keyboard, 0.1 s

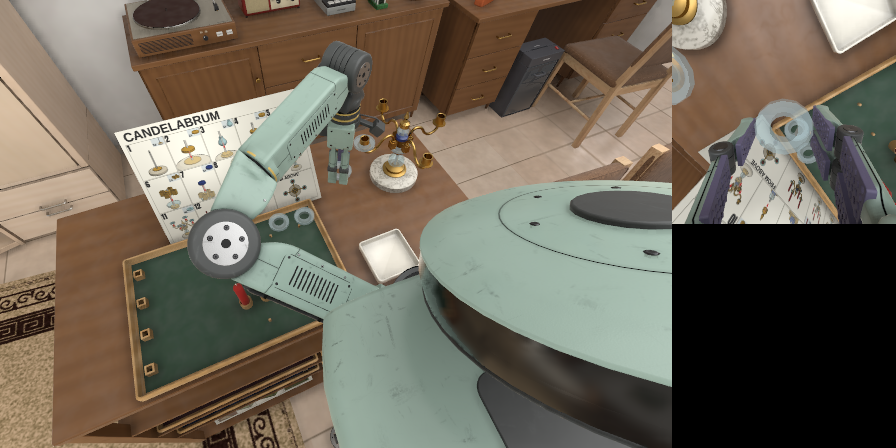R 19 572 539, -2 100 -1, -14 -1 -99, 54. Base. Camera 763, 1 83 55, 100 -2 0

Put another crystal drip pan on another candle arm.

> d22 r6 w8 x5
